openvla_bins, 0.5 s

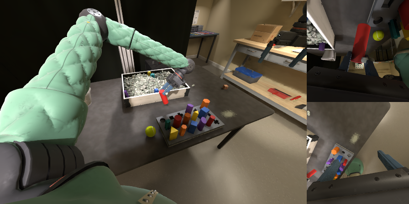R 594 -194 494, 0 74 68, 91 27 -30, 110. L 63 -65 654, -67 71 19, 29 49 -82, 36. Base. Head 24 42. Camera 595, -1 -73 -68

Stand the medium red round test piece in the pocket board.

129 128 128 128 128 128 255 137 189 98 135 49 145 31 128 128 128 128 128
